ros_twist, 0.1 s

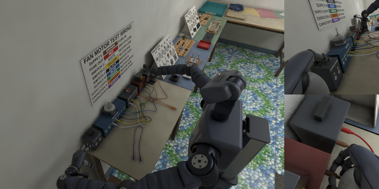R 603 -578 42, 42 32 -85, -13 -90 -41, 1, tips 14 35 106, 18 56 110, 6 45 63, -11 43 56, -22 42 51. L 639 239 152, -16 -58 -80, -44 77 -47, 96, tips 15 12 123, 21 -106 124, 4 -106 125, -13 -107 122, -28 -104 102. Camera 188 613 1166, 25 -67 -70, -93 -36 1

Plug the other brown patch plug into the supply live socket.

right_twist: {linear: {x: 0.000, y: 0.000, z: 0.000}, angular: {x: 0.00, y: 0.00, z: 0.00}}
right_gripper: {position: 0.005}
right_thumb: {thumb_x: 0.004, thumb_y: -0.017, thumb_z: 0.001}
right_index: {index_x: -0.001, index_y: 0.020, index_z: -0.002}
right_middle: {middle_x: 0.000, middle_y: 0.000, middle_z: 0.000}
right_ring: {ring_x: 0.000, ring_y: 0.000, ring_z: 0.000}
right_little: {little_x: 0.000, little_y: 0.000, little_z: 0.000}
left_twist: {linear: {x: 0.000, y: 0.000, z: 0.000}, angular: {x: 0.00, y: 0.00, z: 0.00}}
left_gripper: {position: 0.096}
left_thumb: {thumb_x: 0.000, thumb_y: 0.000, thumb_z: 0.000}
left_index: {index_x: 0.000, index_y: 0.000, index_z: 0.000}
left_middle: {middle_x: 0.000, middle_y: 0.000, middle_z: 0.000}
left_ring: {ring_x: 0.000, ring_y: 0.000, ring_z: 0.000}
left_little: {little_x: 0.000, little_y: 0.000, little_z: 0.000}
